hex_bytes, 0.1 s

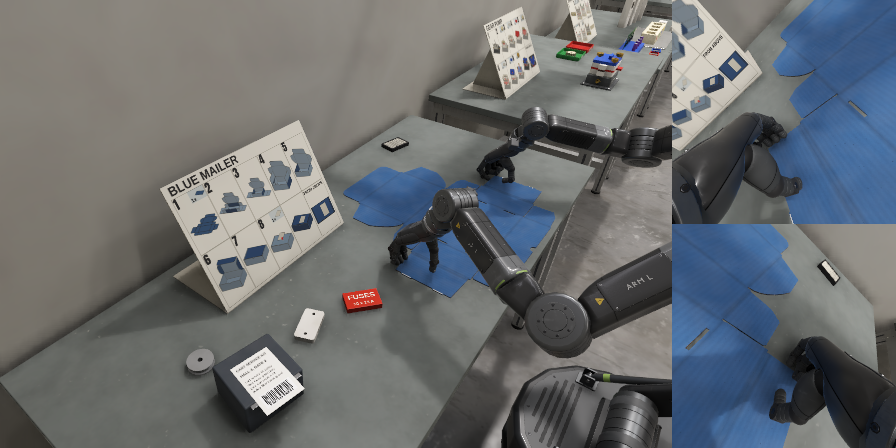R 507 767 1250, 16 98 -13, -74 21 63, 22, tips 16 21 107, 17 74 108, 6 44 74, -10 40 66, -22 39 60. L 202 747 852, 12 99 -9, 75 -15 -65, 66, tips 15 -7 124, 21 -87 125, 4 -88 126, -12 -88 122, -27 -88 110. Base. Camera 1550, 0 60 80, 100 -1 0

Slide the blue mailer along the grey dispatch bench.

7F57B5824800800800C5A80080080080080080080080080080080080080080080080285B80480080080052A800800800800800800800800800800800800800800800800800800
